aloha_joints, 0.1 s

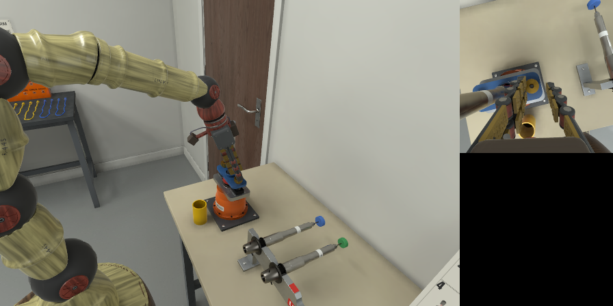R joints -12 -12 17 108 -13 50 37, 525 56 1035, 32 -11 -94, -31 -95 0, 33. Torso joints 55. Camera 130 -501 1506, 47 72 -51, 84 -54 2
[-0.207, -0.212, 0.302, 1.889, -0.227, 0.869, 0.645, 0.25, 0.055]

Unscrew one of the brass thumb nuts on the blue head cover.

[-0.220, -0.198, 0.320, 1.894, -0.242, 0.834, 0.672, 0.25, 0.055]
